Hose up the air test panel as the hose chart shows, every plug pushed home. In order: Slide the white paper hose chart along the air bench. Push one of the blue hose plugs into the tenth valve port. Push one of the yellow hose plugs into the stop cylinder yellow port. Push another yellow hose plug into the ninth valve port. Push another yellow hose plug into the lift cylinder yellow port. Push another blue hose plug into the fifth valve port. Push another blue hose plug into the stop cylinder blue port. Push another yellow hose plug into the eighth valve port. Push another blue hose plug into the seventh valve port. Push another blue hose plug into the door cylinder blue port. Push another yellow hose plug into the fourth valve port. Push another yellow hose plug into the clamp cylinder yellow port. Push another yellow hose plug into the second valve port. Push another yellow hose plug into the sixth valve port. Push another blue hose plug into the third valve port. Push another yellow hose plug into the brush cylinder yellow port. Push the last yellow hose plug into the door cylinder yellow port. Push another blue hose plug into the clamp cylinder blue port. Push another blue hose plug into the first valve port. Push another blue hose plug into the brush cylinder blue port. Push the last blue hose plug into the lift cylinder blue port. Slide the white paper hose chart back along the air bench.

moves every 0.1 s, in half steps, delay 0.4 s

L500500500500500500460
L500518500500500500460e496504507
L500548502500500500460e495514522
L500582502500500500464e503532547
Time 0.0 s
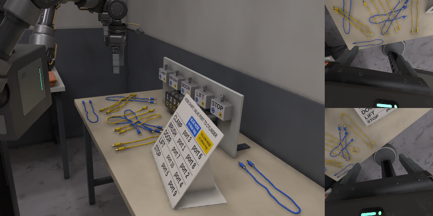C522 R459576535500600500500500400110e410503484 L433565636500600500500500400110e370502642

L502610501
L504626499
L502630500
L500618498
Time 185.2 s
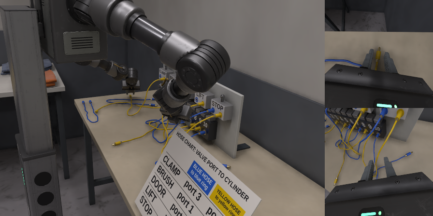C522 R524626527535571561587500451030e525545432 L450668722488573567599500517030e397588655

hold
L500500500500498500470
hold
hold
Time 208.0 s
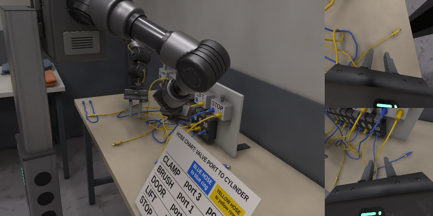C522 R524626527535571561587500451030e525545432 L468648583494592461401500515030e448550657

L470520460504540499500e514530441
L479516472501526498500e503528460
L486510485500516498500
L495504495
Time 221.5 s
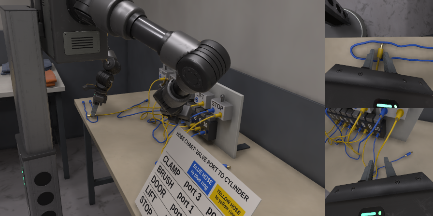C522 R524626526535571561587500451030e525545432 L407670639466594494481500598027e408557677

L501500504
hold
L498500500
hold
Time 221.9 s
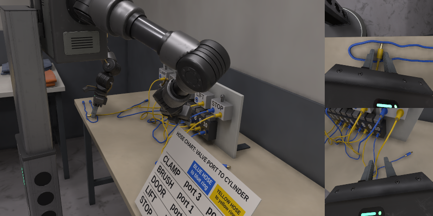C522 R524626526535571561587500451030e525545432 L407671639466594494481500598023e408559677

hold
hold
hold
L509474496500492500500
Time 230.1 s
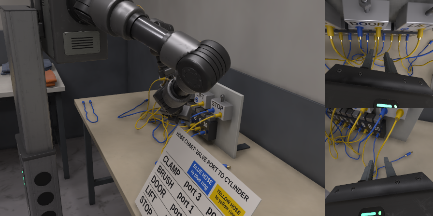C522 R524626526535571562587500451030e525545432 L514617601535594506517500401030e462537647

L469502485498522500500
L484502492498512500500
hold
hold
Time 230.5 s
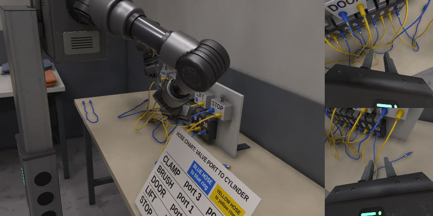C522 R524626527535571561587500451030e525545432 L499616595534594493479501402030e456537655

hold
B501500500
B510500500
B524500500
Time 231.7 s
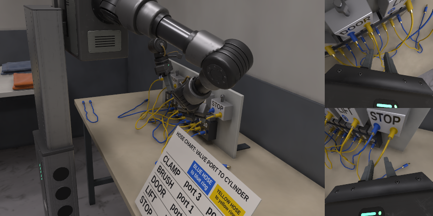C522 R541627537534571561587500451030e539545440 L513617604532594489472499404030e468537666

hold
hold
hold
hold
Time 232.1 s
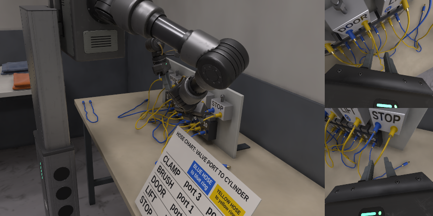C522 R537625534535570562587499451030e539545440 L509615601534594490471500404030e469537666

hold
L480508519501488498500
L471526550501474496500
L458538578499462496500
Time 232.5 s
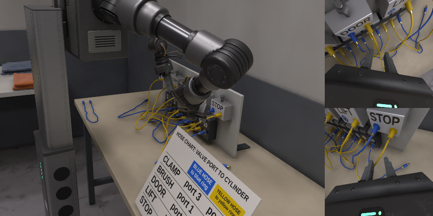C522 R540626536535571561587500451030e540545441 L512617603532594490472499404030e469537666

L442540597499452494500
L430530602500448492500e423518554
R496498499 L428516602500446492500
L434506609501448494500
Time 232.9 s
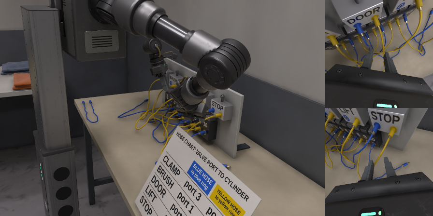C522 R539626535535571562587500451030e539545440 L507619609536593495484501401030e465539669

L444502615503450495500
L453504619503454495500
L456504622503460495500e403482540
L457504624503462495500e401478535
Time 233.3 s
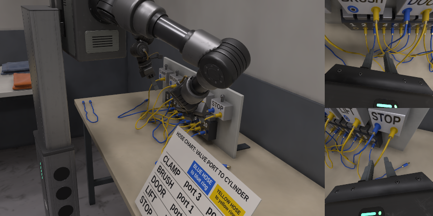C522 R539626535535571562587500451030e540545440 L492625632540591509524500403030e448544681

L458508624503460495500e406482527
L462522621503458495500e418492518
L465536618503458497500
L471564598503458497500
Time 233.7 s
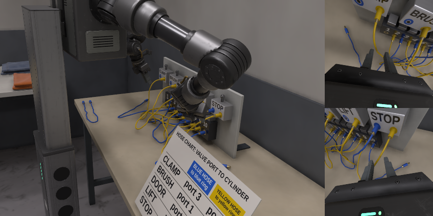C522 R539626535535571562587500451030e540545440 L482626658537589524555500416030e428541691

L478586571505460497500
L483592541503470497500
L490582517503482497500e516544482
L497564503502490500500
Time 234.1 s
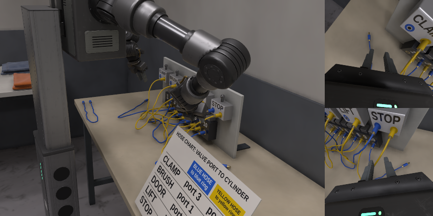C522 R539626535535571562587500451030e540545440 L474632684530588537578500437030e410539696

L501544498500494500500
L501524496
hold
hold
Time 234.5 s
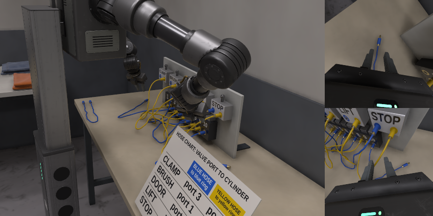C522 R539626535535571561587500451030e540545440 L470650693523586545589500455030e410549692

hold
L511512518500502500500
L519526536500504500500
L523536542500506500500
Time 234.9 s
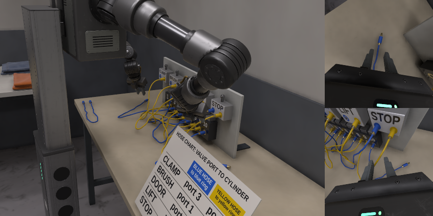C522 R539626535535571562587500451030e540545440 L470655693522587545590500456030e412553691

L520542540500506500500
L516538531
L512530522e522514488
L507526511e520514489
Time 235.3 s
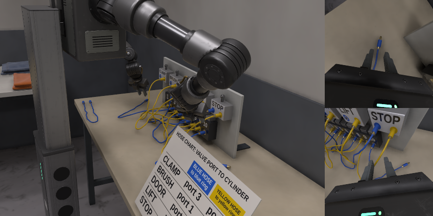C522 R539626535535571562587500451030e540545440 L473659698523587544589500454030e413554690

L503526503e514516488
L500522500
L500514500
hold
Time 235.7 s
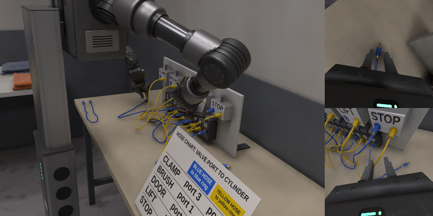C522 R539626535535571561587500451030e540545440 L477667704524587544588500453030e417557687

L500502498
L500500500500500500470
hold
hold
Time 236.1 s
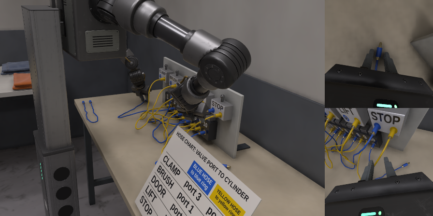C522 R539626535535571562587500451030e540545440 L477671704524587544588500453030e419560685

hold
hold
hold
L492482485
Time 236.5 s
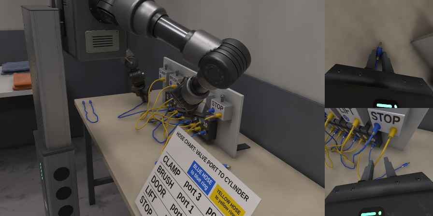C522 R539626535535571562587500451030e540545441 L477671704524587544588500453014e420561685

L484462467500502500500
L476444444500506500500
L471436423500510500500e465466523
L465430416500514500500e466464521
L463424416500518500500e464464519
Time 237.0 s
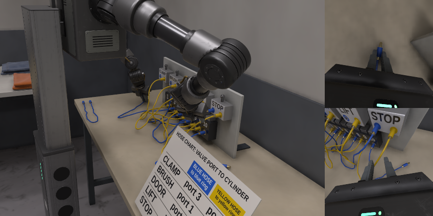C522 R539626535535571562587500451030e540545440 L476670703524587544588500452013e418560686

L464418429500522500500
L465410441500526502500
L477400456500530502500
L497392472500532500500e472436519
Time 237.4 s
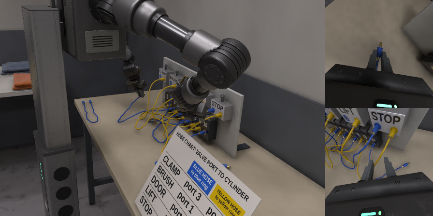C522 R539626535535571562587500451030e540545440 L470656688527586542584500446013e410552691

L529396491500534500500e492432518
L557410506500536502500
L578446522500534502500
L586484530500528502500
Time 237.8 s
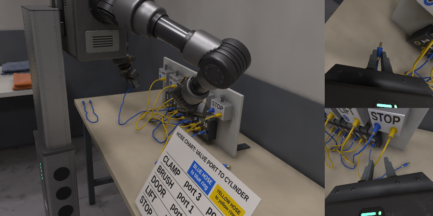C522 R539626535535571562587500451030e540545440 L463636674535586537573500431013e401543695

L578518530500522500500
L560540524500514498500
L537542518500506498500
L521532509
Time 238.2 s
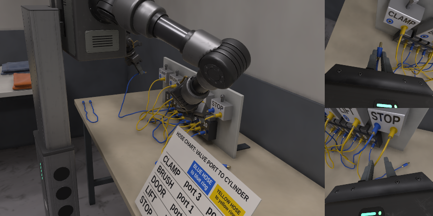C522 R539626535535571562587500451030e540545441 L474617675543586527552500415013e401531698

L509516504500502500500e508504500
Le504496501
L498500500
hold
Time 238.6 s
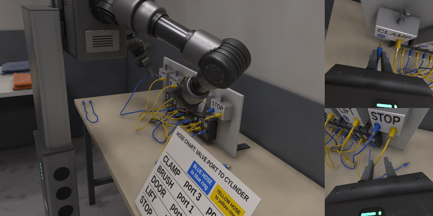C522 R539626535535571561587500451030e540545441 L487624681545587521542500409013e407535697

hold
hold
hold
hold
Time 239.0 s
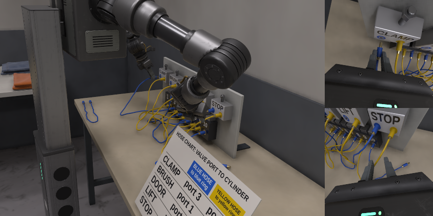C522 R539626535535571562587500451030e540545440 L489626681546586521541500409013e408535697

hold
L502498501
L505498505
L506496507
L508498506
L510498506
L510498506
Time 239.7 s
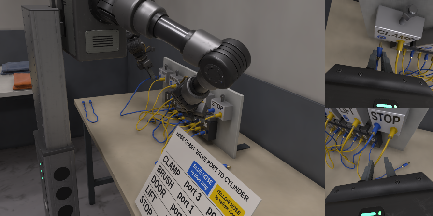C522 R539626535535571562587500451030e540545440 L489626681546587521541500409013e408535697

L510500506
L511500503
L511498503
L512498505
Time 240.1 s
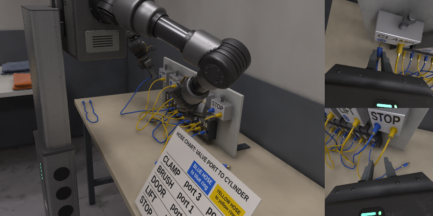C522 R539626535535571562587500451030e540545440 L490625683545587521542500409013e409535697

L514498507
L514498507
L514498507
L516498508
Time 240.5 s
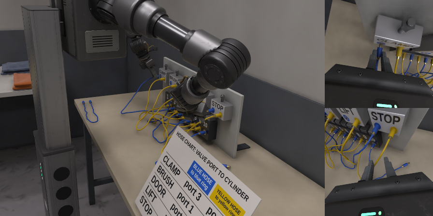C522 R539626535535571562587500451030e540545441 L492625683545587521541500409013e411535696

L519498510
L523498511
hold
L516500508
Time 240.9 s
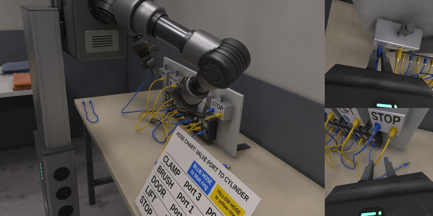C522 R539626535535571562587500451030e540545441 L494625684545587520541500409013e412535696

hold
hold
L507500504
L498500500
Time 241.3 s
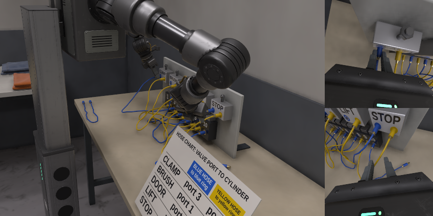C522 R538626535535571562587500451030e540545441 L495625685544587520541500409013e414535696

L498500499
hold
hold
R500498500 L498500499
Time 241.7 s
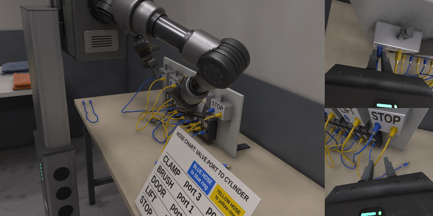C522 R538626535535571562587500451030e540545440 L495625685544587520541500409013e413536696

hold
L498500499500500500517
hold
hold
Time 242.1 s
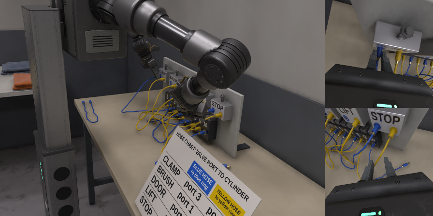C522 R539626535535571561587500451030e540545440 L495625685545587521542500409013e413536696

L500498500
L493492496
L479478489
L453470479e465478509
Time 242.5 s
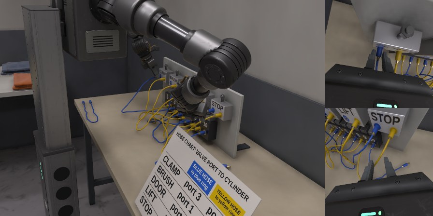C522 R539626535535571562587500451030e540545441 L494625684545587521542500409030e412536696

R498500499 L430468468e451476508
L422472466e440482507
L431478472e445488503
L450482479e459490502
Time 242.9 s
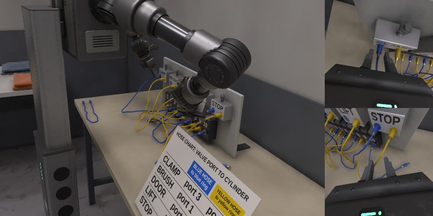C522 R539626535535571562587500451030e540545441 L492623683545587521542500409030e410535697

L470482487e476488502
L486484493
hold
hold
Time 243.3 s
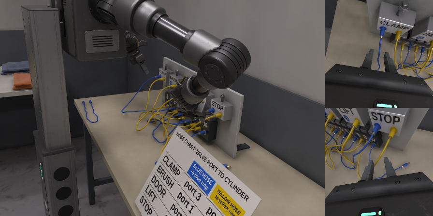C522 R539626535535571562587500451030e540545440 L477617677546586521542500409030e398531698

hold
hold
B491500500
B476500500
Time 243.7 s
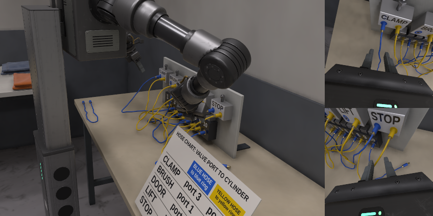C522 R539626535535571562587500451030e540545441 L473614675546586521542500409030e395529698

B462500501
B453500501
B450500500
B454500500
B466500500
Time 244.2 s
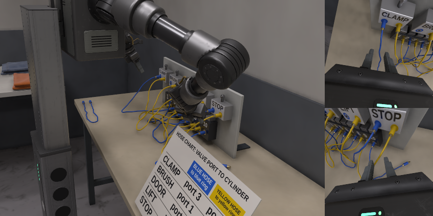C522 R536627534534571561587500451030e536545438 L470615673545587521542500409030e391529696

B482500500
hold
hold
hold
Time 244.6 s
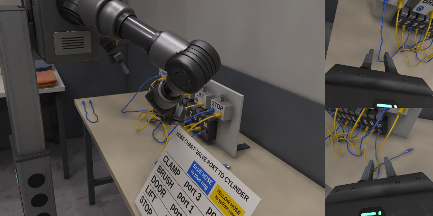C522 R516625522535570562587499451030e518545428 L449613661546586521542500409030e373529685

hold
hold
hold
hold
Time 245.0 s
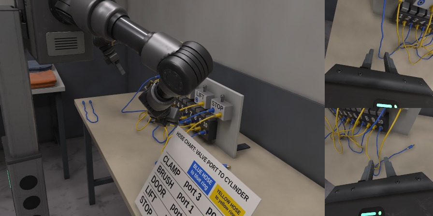C522 R514626520535571562587500451030e514545425 L447614660545587521542500409030e369529683

hold
hold
hold
hold
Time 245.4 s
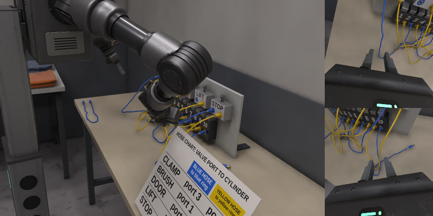C522 R513626520535571562587500451030e514545425 L446614659546586521542500409030e369529683

L504500499500500498500
L512502499499498496500
L520502499501496494500e505516497
L528504497500496492500e505524497
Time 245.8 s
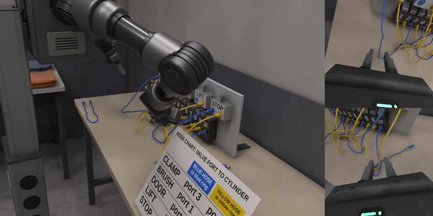C522 R513626520535571562587500451030e514545425 L447614660545587521542500409030e369529683

L534504496500494490500e507530496
L536504497499490488500e509534494
L539504501499488486500e504540491
L542508502498486484500e501546487
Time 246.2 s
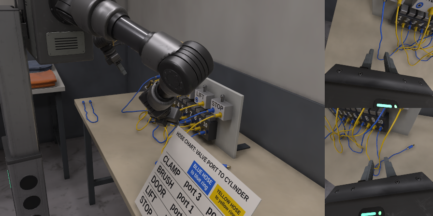C522 R513626520535571562587500451030e514545426 L449614660547585522543499410030e370530683

L540510504498482482500e498552484
L535512510498478484500e496556483
L530516513496476484500e492562477
L522518521496470484500e485566473
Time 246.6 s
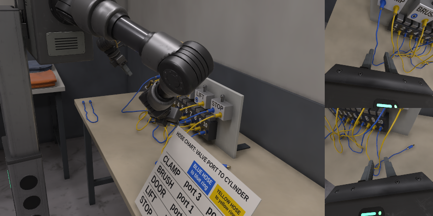C522 R513626520535571562587500451030e514545425 L457615659553581525549494413030e372538681

L507524529497466486500e480564470
L493530537496462491500e475564465
L478536543496460493500e470566460
L460544547495456497500e463564458
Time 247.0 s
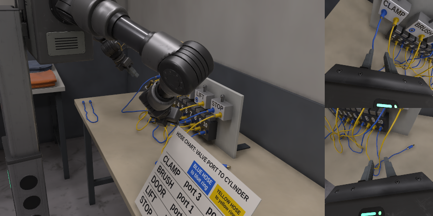C522 R513626520535571562587500451030e514545426 L465618661558575531561486422030e371550677

L441548552496454499500e458558455
L424552552497454503500e451552452
L407556550498452507500e451546450
L394556547496452509500e449538453
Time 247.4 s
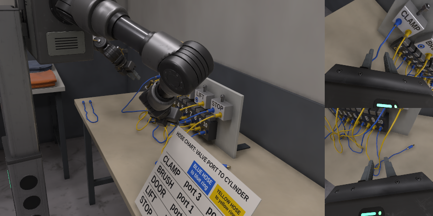C522 R513626520535571562587500451030e514545426 L465625669553572544579478442030e366564670

L384554541497454511500e448532455
L375552537497456513500e448526455
L375546529497460513500e451518459
L378540522499462515500e456512464
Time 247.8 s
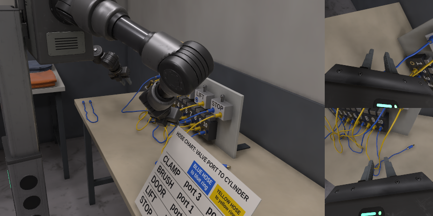C522 R513626520535571562587500451030e514545426 L448637680533575557594479474030e356576659

L384534514499466515500
L399526508499470513500
L413520505499476511500
L431514503500482508500
